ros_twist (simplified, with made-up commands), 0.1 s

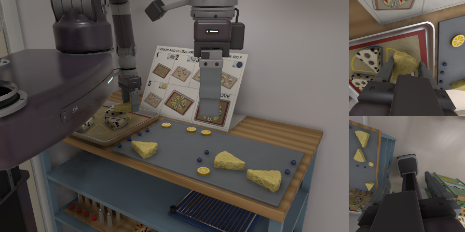R 347 -33 325, 0 0 -100, 0 -100 0, 94. L 46 611 66, 1 -1 -100, 64 -77 1, 66. Base. Camera 342 -503 480, -10 92 -37, 99 11 -1

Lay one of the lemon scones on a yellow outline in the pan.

right_twist: {linear: {x: -0.003, y: 0.000, z: 0.001}, angular: {x: 0.00, y: 0.00, z: 0.00}}
right_gripper: {position: 0.094}
left_twist: {linear: {x: -0.081, y: 0.039, z: -0.017}, angular: {x: 0.00, y: 0.00, z: 0.00}}
left_gripper: {position: 0.057}
cmd_vel: {linear: {x: 0.000, y: 0.000}, angular: {z: 0.00}}
